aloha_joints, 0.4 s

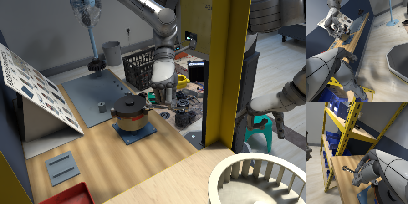R joints 116 27 -97 117 -129 52 -70, 463 154 108, 6 22 -97, 85 50 16, 0, tips 18 43 123, 20 60 124, 7 49 68, -11 47 61. L joints 89 122 -125 130 -53 34 108, 330 369 52, 0 -1 -100, -47 88 0, 104, tips 9 10 133, 26 -112 134, 7 -112 135, -11 -43 71. Torso joints 660. Base. Camera 901 583 553, -53 -63 -56, -72 69 -8
[1.562, 2.121, -2.175, 2.270, -0.919, 0.586, 1.890, 1.00, 0.009, 0.010, 0.133, 0.026, -0.112, 0.134, 0.007, -0.112, 0.135, -0.011, -0.043, 0.071, 2.029, 0.474, -1.692, 2.039, -2.245, 0.908, -1.221, 0.00, 0.018, 0.043, 0.123, 0.020, 0.060, 0.124, 0.007, 0.049, 0.068, -0.011, 0.047, 0.061, 0.660, 0.000, 0.000, 0.000]

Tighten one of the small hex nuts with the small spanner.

[1.562, 2.121, -2.175, 2.270, -0.919, 0.586, 1.890, 0.99, 0.008, 0.010, 0.133, 0.026, -0.112, 0.134, 0.007, -0.113, 0.135, -0.011, -0.043, 0.071, 2.026, 0.480, -1.696, 2.039, -2.247, 0.904, -1.226, 0.00, 0.019, 0.052, 0.119, 0.021, 0.051, 0.119, 0.007, 0.049, 0.068, -0.011, 0.046, 0.062, 0.660, 0.000, 0.000, 0.000]
